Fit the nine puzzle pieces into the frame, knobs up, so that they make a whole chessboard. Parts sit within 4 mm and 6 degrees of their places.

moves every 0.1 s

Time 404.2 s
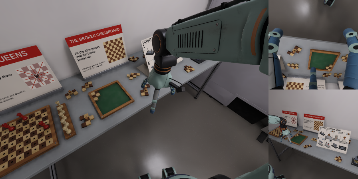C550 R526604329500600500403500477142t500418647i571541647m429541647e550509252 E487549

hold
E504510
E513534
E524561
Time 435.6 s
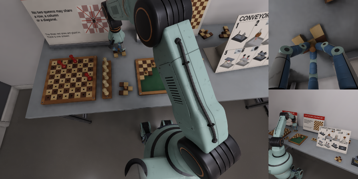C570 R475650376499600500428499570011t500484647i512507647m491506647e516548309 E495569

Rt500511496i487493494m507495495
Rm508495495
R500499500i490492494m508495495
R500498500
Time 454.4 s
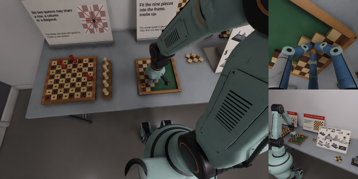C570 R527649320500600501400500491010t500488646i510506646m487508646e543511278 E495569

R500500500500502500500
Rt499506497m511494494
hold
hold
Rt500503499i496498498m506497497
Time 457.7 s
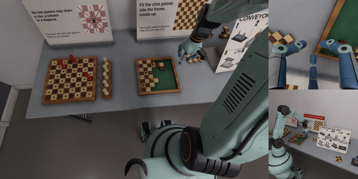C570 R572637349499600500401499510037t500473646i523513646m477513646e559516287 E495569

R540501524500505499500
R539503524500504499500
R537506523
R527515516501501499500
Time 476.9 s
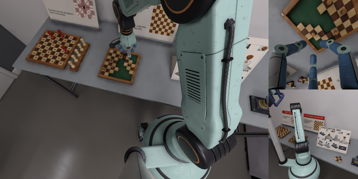C570 R491638359501600499485501599037t500473647i523513647m477513646e525524299 E495569

R492500504500501500500 B497486508
R492500504500501500500 B497486508
R491501505500502500500 B497486508
R492500505 B497487507
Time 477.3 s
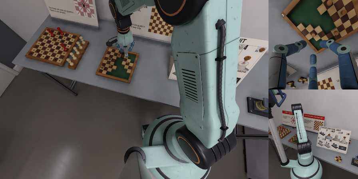C570 R488639360501600498487502599037t500473647i523513647m477513646e524526301 E495569

R493500505500501500500 B497487507
R492500505500501500500 B497487507
R493500504500502500500 B498487506
R493500504 B498488506
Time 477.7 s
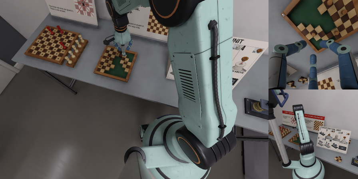C570 R485638363501600498490502599037t500473647i523513647m477513646e522527302 E495569

R493500505501501500500 B498489506
R493500504 B498489506
R494500503500501500500 B498490506
R495500504 B498490506
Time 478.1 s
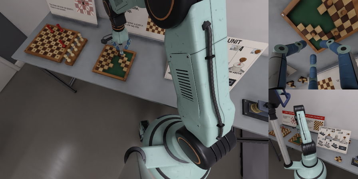C570 R482638364501600499491501600037t500473647i523513647m477513646e520529303 E495569

R495500504500501500500 B498490505
R494500504500501500500 B498490505
R495500504500501500500 B498491504
R496500503500501500500 B498492504
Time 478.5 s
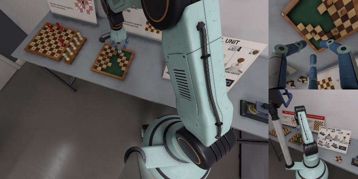C570 R480638366501600499492501600037t500473647i523513647m477513646e519531304 E495569

R496501502500501500500 B498493504
R496500503 B498493504
R495500503500501500500 B499493504
R496500502 B499494503
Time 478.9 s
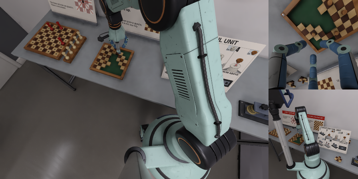C570 R478638367501600499494501600037t500473647i523513647m477513646e518532305 E495569

R497500502 B499495503
R497500502 B499495503
R497500502500501500500 B499495503
R498500502 B499496502
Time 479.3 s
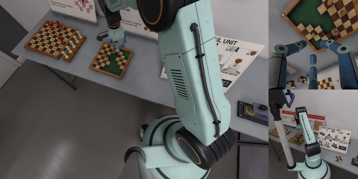C570 R477638368501600499495502600037t500473647i523513647m477513646e517533306 E495569

R499500501 B499497502
R498500501 B499497501
R498500501 B500497501
hold
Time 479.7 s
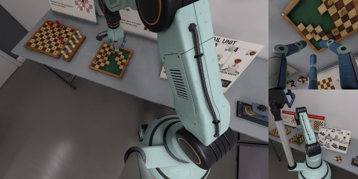C570 R476638368501600499495502600037t500473647i523513647m477513646e517534306 E495569

R499500501 B500499501
hold
hold
hold
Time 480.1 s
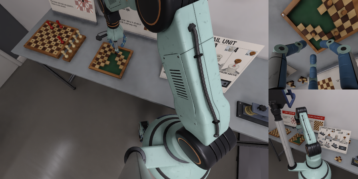C570 R476638368501600499495502600037t500473647i523513647m477513646e517534306 E495569

hold
R501499501
R503498501
R506496502
R508495504
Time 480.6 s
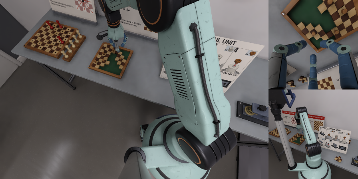C570 R477638369501600499494502600037t500473647i523513647m477513646e518533306 E495569

R511493505
R515492506
R519490507500496500500
R522488509500492500500
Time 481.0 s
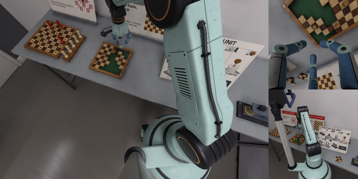C570 R483634372501600499492501600037t500473647i523513647m477513646e522531306 E495569

R526485511500490500500
R529484512500488500500
R532482513500486500500
R535479515500484500500
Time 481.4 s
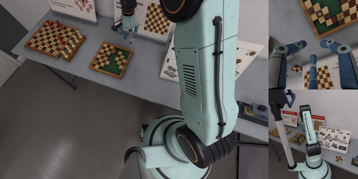C570 R494628376501600499477501597037t500473647i523513647m477513646e528528306 E495569

R537478516500483500500
R539477515500483500500
R539477515500483500500
R540477516500482499500
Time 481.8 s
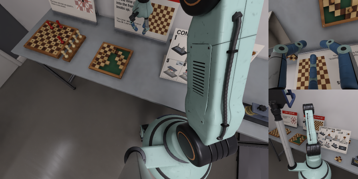C570 R512617384500600499451501587037t500473647i523513647m477513646e536526306 E495569

R539478515500482499500
R540479513500482500500
R542481512500483500500
R544484512500483500500
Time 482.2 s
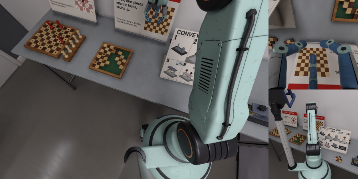C570 R530608390500600499429501571037t500473647i523513647m477513646e544525307 E495569

R546489510500482500500
R547494508500482500500
R547497506501482500500
R547499505501483500500
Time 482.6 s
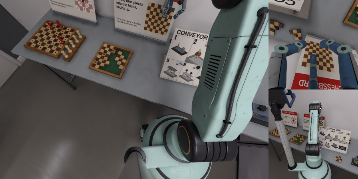C570 R550605394499600500413500549037t500473647i523513647m477513646e552526308 E495569

R546499505500485499500
R546501506500489499500
R546508507500494500500
R543516508
